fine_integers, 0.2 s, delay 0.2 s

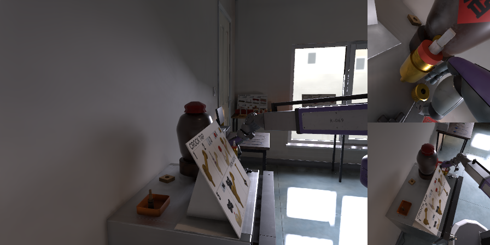R 506 -516 917, 0 0 -100, 100 -9 0, 46, tips 15 17 122, 23 78 123, 6 78 123, -9 32 79, -18 32 70. Base. Camera 594 729 1324, 10 -98 -16, -99 -10 -2
50615,-51633,91731,-23129,-21228,-47,4601,1463,1713,12195,2336,7789,12342,598,7839,12308,-868,3168,7867,-1820,3212,7035,0,0,0

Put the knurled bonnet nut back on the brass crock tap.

50631,-51648,89956,-23120,-21232,97,4063,1463,2213,12195,2336,7889,12342,598,7239,12308,-865,3141,7775,-1792,3263,7104,4,-2,0
